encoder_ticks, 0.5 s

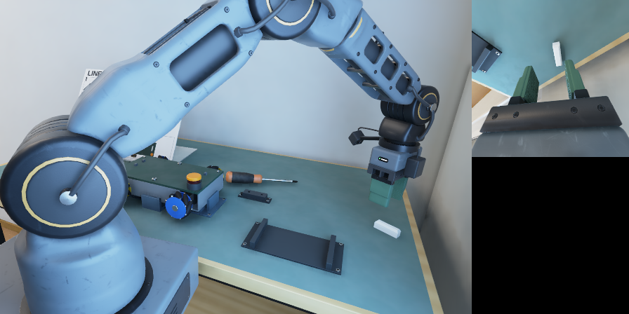R joints 50 44 77 0 59 -102, 410 -424 87, -1 1 -100, 79 -62 -1, 44. Torso joints 516. Base. Camera -190 -256 362, 91 23 -35, 26 -97 3
2621,2554,2921,2045,2725,887,44,516,0,0,2048

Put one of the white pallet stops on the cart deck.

2632,2631,2871,2045,2694,877,44,516,0,0,2048
